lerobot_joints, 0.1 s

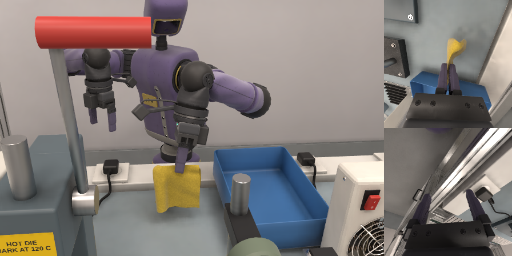R joints 110 7 -78 88 -81 103 -96, 355 47 110, 0 0 -100, 0 100 0, 68. L joints 102 73 -66 86 -95 99 -34, 414 367 124, 29 1 -96, -69 -69 -21, 4. Torso joints 212. Camera 870 755 468, -72 -57 -40, -62 78 2
{"right_j1.pos": 110.1, "right_j2.pos": 6.8, "right_j3.pos": -77.8, "right_j4.pos": 88.2, "right_j5.pos": -80.7, "right_j6.pos": 103.5, "right_j7.pos": -96.5, "right_grip.pos": 100, "left_j1.pos": 102.4, "left_j2.pos": 72.8, "left_j3.pos": -66.3, "left_j4.pos": 86.2, "left_j5.pos": -95.5, "left_j6.pos": 99.0, "left_j7.pos": -34.3, "left_grip.pos": 5, "t1.pos": 211.9}

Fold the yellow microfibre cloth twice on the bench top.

{"right_j1.pos": 110.2, "right_j2.pos": 6.8, "right_j3.pos": -77.8, "right_j4.pos": 88.2, "right_j5.pos": -80.6, "right_j6.pos": 103.5, "right_j7.pos": -96.4, "right_grip.pos": 100, "left_j1.pos": 105.5, "left_j2.pos": 67.4, "left_j3.pos": -65.9, "left_j4.pos": 75.7, "left_j5.pos": -96.8, "left_j6.pos": 102.2, "left_j7.pos": -39.2, "left_grip.pos": 9, "t1.pos": 211.9}
